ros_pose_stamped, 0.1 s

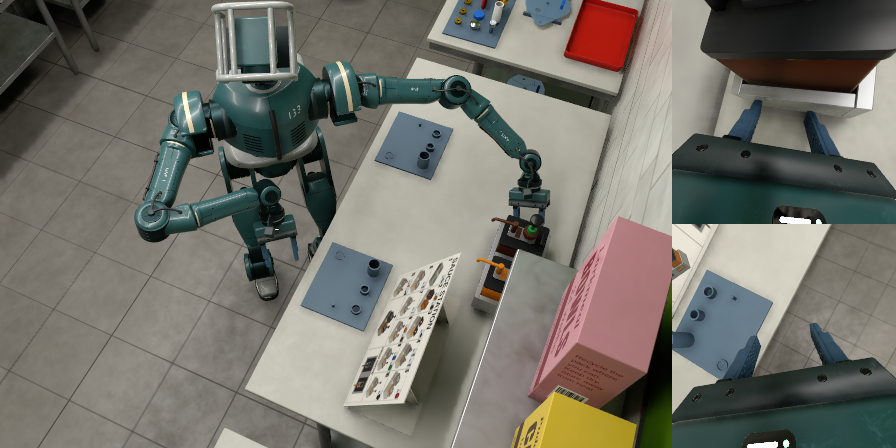R 405 -57 126, 53 0 -85, 1 -100 1, 70. L 453 690 43, 65 -11 -75, -57 -72 -40, 60. Base. Camera 1237 -88 1679, -50 11 -86, 25 97 -2
right_pose: {position: {x: 0.4047, y: -0.0569, z: 0.1265}, orientation: {x: 0.961, y: 0.005, z: 0.276, w: 0.002}}
right_gripper: {position: 0.0699}
left_pose: {position: {x: 0.4530, y: 0.6896, z: 0.0430}, orientation: {x: -0.861, y: 0.365, z: -0.344, w: 0.085}}
left_gripper: {position: 0.0597}
base: {forward: 0.0000, left: 0.0000, turn_left: 0.000}

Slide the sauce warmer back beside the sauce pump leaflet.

right_pose: {position: {x: 0.4069, y: -0.0582, z: 0.1250}, orientation: {x: 0.962, y: 0.005, z: 0.275, w: 0.001}}
left_pose: {position: {x: 0.4820, y: 0.6627, z: 0.0440}, orientation: {x: -0.851, y: 0.366, z: -0.370, w: 0.069}}
base: {forward: 0.0002, left: -0.0001, turn_left: -0.002}
